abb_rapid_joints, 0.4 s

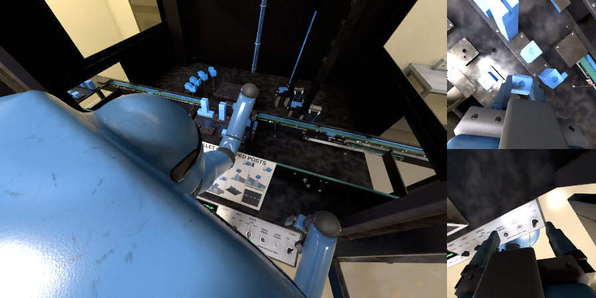R joints -25 0 115 -1 -110 10, 407 -67 113, 8 3 -100, 26 -97 0, 94. L joints 27 36 89 -15 -108 37, 575 528 268, 13 34 -93, 94 -34 0, 37. Torso joints 686. Base. Head 51 53. Camera 77 58 854, 38 47 -80, 77 -63 0
T_ROB_R: MoveAbsJ [-24.9,-0.3,114.9,-0.7,-109.6,9.6], vmax, fine, tool0;
T_ROB_R: g_MoveTo 94.0;
T_ROB_L: MoveAbsJ [26.8,35.6,89.1,-15.1,-108.1,36.5], vmax, fine, tool0;
T_ROB_L: g_MoveTo 36.7;
Set_torso [686.4];
Set_base [0.0,0.0,0.0];
Set_head [50.7,52.9];

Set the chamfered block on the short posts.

T_ROB_L: MoveAbsJ [26.6,42.3,77.4,-19.4,-108.0,53.0], vmax, fine, tool0;
T_ROB_L: g_MoveTo 0.0;
Set_base [0.1,-0.1,0.0];
